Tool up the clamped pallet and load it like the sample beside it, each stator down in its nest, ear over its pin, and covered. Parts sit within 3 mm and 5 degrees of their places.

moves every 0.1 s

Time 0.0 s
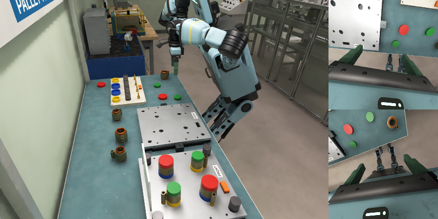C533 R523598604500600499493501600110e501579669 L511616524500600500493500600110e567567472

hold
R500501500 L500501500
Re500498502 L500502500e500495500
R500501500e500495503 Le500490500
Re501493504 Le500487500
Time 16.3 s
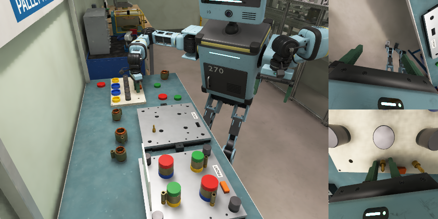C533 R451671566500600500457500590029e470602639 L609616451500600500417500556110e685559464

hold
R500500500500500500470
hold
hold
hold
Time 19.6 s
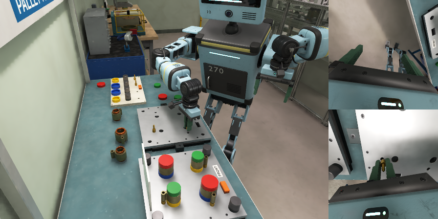C533 R524662454500600500457500590015e492602524 L609616451500600500417500556110e685559464

hold
R499500500
hold
hold
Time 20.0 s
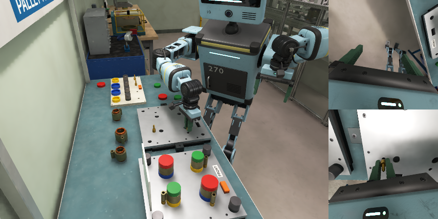C533 R525662454500600500457500590015e493602524 L609616451500600500417500556110e685559464

R500501501
R499503501
R499505501
R500505500
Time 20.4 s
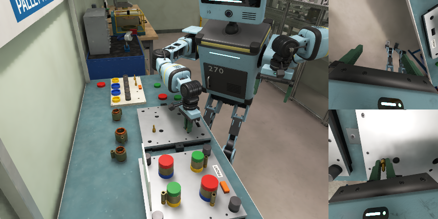C533 R524664454500600500457500590015e492603524 L609616451500600500417500556110e685559464

R500504500
R500504500
R500504500
R500505500
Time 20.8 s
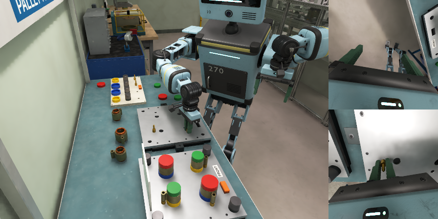C533 R524666454500600500457500590015e492604524 L609616451500600500417500556110e685559464

R499505500
R499504500
hold
hold
hold
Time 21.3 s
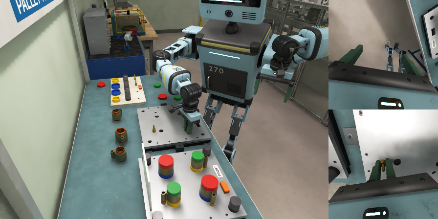C533 R524667454500600500457500590014e492605524 L609616451500600500417500556110e685559464

R499501500500500500515
hold
hold
hold
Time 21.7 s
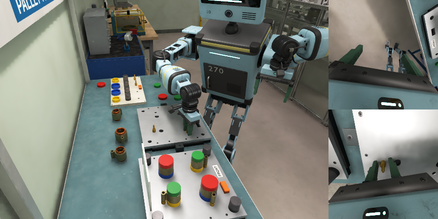C533 R524667454500600500457500590029e492605524 L609616451500600500417500556110e685559464

R501496500
R501489500
R500479500
R500468500
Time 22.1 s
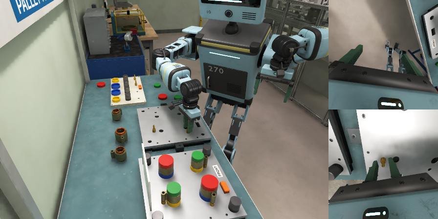C533 R524660454500600500457500590029e492602524 L609616451500600500417500556110e685559464

R494466511
R483473530500502500500
R473482545500504500500
R470490552500505500500
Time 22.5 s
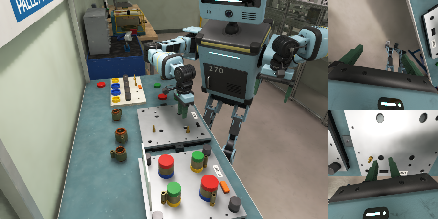C533 R518650465500600499459501591029e481596533 L609616451500600500417500556110e685559464

R470496553501505500500
R470499554501506499500e465497549
R469500554501506499500e468498553
R469500554501506500500e473501554
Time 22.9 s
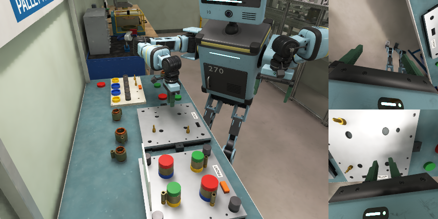C533 R503649491500600499468501595029e465594555 L609616451500600500417500556110e685559464

R470501554501506500500e478500556
R469501554501506500500
R469501553501505500500
R469501554501505499500
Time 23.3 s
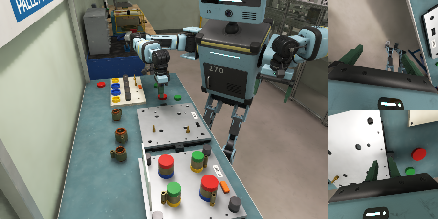C533 R489649515500600499476501597029e457595581 L609616451500600500417500556110e685559464

R469500554501506499500
R470500553501506500500
R470501553501506500500
R470501553500506500500
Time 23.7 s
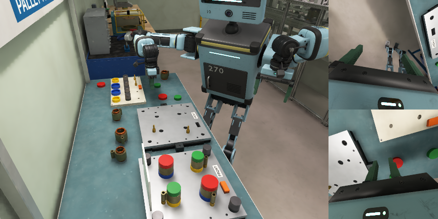C533 R476649538500600500485500599029e458598610 L609616451500600500417500556110e685559464

R469500553500506500500
R470500552501505500500
R470501552501505500500
R469502552500506500500e528507548
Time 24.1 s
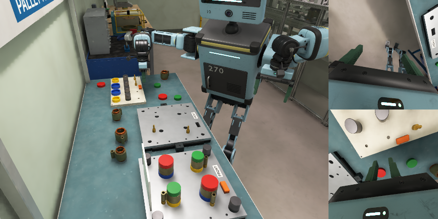C533 R463649562500600500493500600029e468601636 L609616451500600500417500556110e685559464

R470505551500506500500e529508542
R470508551501506500500e529509537
R473511546501506501500
R479515537501506501500
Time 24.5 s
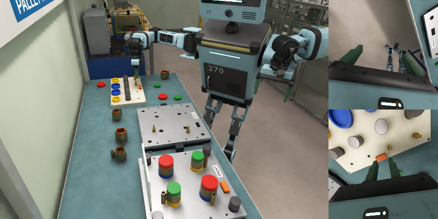C533 R451653583500600500502500600029e480604652 L609616451500600500417500556110e685559464

R486515525500505500500
R491513514500504500500
R496509506
hold
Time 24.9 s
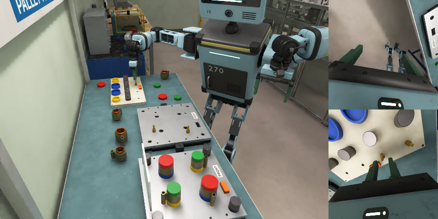C533 R447658588500600500507500600029e484604656 L609616451500600500417500556110e685559464

R500501500
hold
hold
R500509498
R499519497
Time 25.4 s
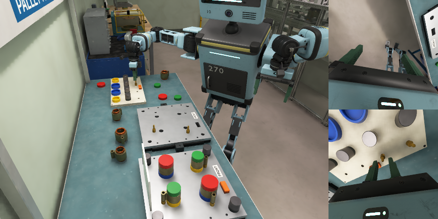C533 R447661588500600500507500600029e484604656 L609616451500600500417500556110e685559464

R499522498e497502497
R500521500e499503499
R500518500
R500513500
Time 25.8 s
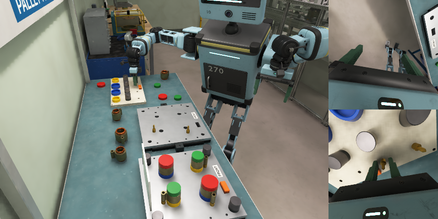C533 R447670588500600500507500600029e483605655 L609616451500600500417500556110e685559464

R500507500
hold
hold
hold
R500500500500501500470
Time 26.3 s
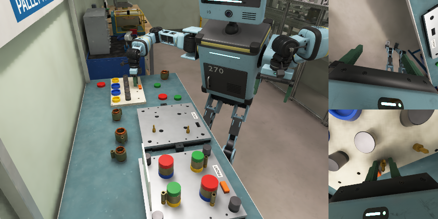C533 R447671588500600500507500600029e483604655 L609616451500600500417500556110e685559464

hold
R500500500500500500500
hold
hold
hold
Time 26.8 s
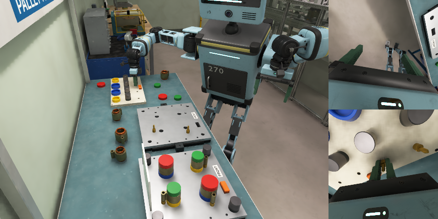C533 R447671588500600500508500600014e483604655 L609616451500600500417500556110e685559464

R500496500
R500489500
R502481496
R504476490
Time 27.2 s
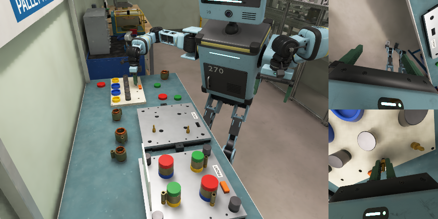C533 R447666587500600500508500600014e483604655 L609616451500600500417500556110e685559464

R510479476
R518487457
R522495446
R524499443
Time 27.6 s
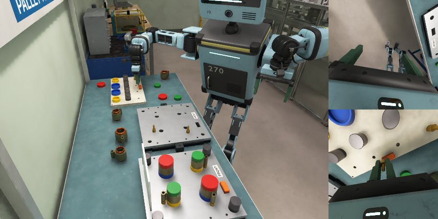C533 R454660571500600500508500600014e474603645 L609616451500600500417500556110e685559464

R524500443
R524500443
R524500443e474494444
R524500443
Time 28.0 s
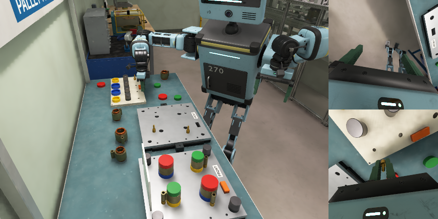C533 R463660549500600500508500600014e461601622 L609616451500600500417500556110e685559464

R523499443
R524500444
R524500443
R524501444e500496437
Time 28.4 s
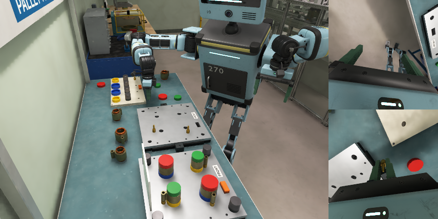C533 R475660520500600500508500600014e456600595 L609616451500600500417500556110e685559464

R521501449
R517501458
R513504470
R508504480
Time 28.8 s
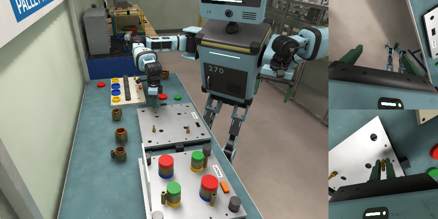C533 R483661503500600500508500600014e458599574 L609616451500600500417500556110e685559464

R504503489
R501502496
hold
hold
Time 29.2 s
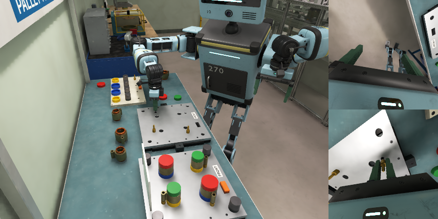C533 R484662498500600500508500600014e459600571 L609616451500600500417500556110e685559464

hold
R500500500
R498502499
R498504498
R499505499
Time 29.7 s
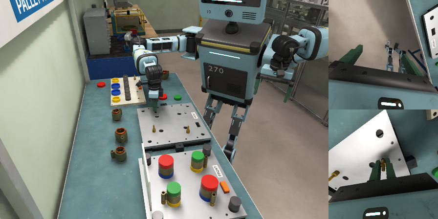C533 R483663498500600500508500600014e459600571 L609616451500600500417500556110e685559464

R500504499
R500504500
R500505500
R500505500
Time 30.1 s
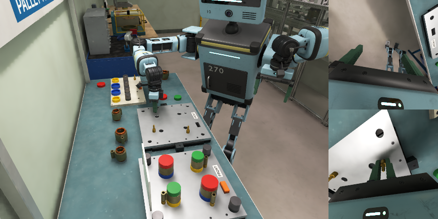C533 R484665498501600500508500600014e459601571 L609616451500600500417500556110e685559464

R499505500
R499505500
R499504500
R499502500
hold
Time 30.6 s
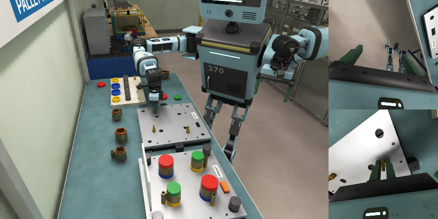C533 R484667498500600500508500600014e459602571 L609616451500600500417500556110e685559464

hold
R500500500
hold
hold
hold
R499500500500500500515
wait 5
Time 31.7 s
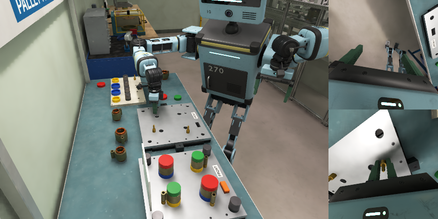C533 R483667498500600500508500600025e459602571 L609616451500600500417500556110e685559464

hold
hold
R501498500
R500492500
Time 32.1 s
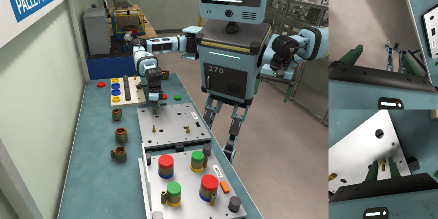C533 R483666498500600500508500600029e459602571 L609616451500600500417500556110e685559464

R500484500
R500472500
R497466507
R489469527
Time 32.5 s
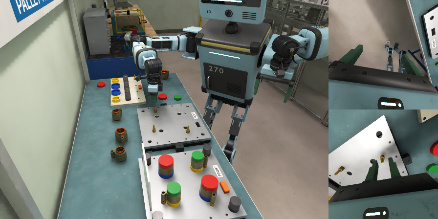C533 R482654501500600500507500600029e458597573 L609616451500600500417500556110e685559464

R482479547501501500500
R479488557500502500500
R478495559500502500500
R478499559e504502563
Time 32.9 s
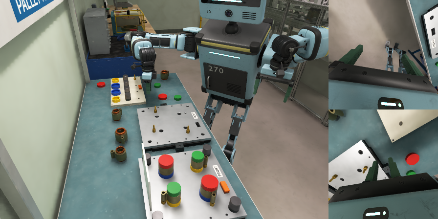C533 R474649522500600499510501600029e456597597 L609616452500600500417500556110e685559464

R478500559501502500500
R478500559
R478501559501502500500
R478500559
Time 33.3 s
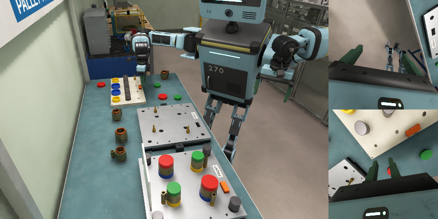C533 R463649551500600500513500599029e462599625 L609616451500600500417500556110e685559464

R478500558500502500500
R477500559500502500500e531510551
R477501558501502500500e533512545
R478502558501502500500e534510538
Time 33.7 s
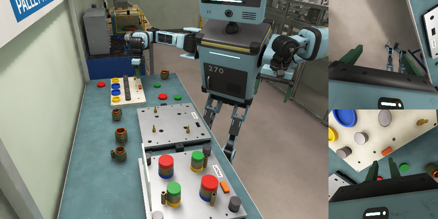C533 R454649577500600500516501599029e476604648 L609616451500600500417500556110e685559464

R478503558500502500500e534510533
R477506558501502500500
R479510553501502500500
R483514544500502500500
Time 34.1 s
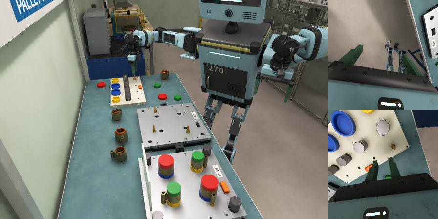C533 R445652599500600500518500598029e491607661 L609616451500600500417500556110e685559464

R487515532500502501500
R492514519e510505506
R496511510501501500500
R498506503
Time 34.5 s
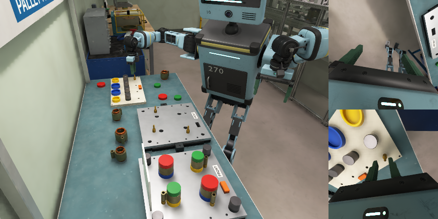C533 R441658609500600500520500598029e496608664 L609616451500600500417500556110e685559464

hold
hold
R503503502
R504508503
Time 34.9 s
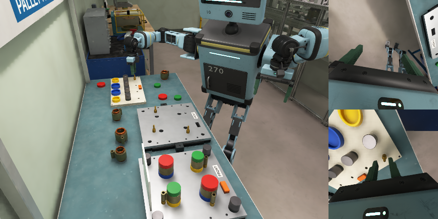C533 R442659610500600500520500598029e496608664 L609616451500600500417500556110e685559464

R503518502
R501525501
R500525501e500502500
R500519500e500503500
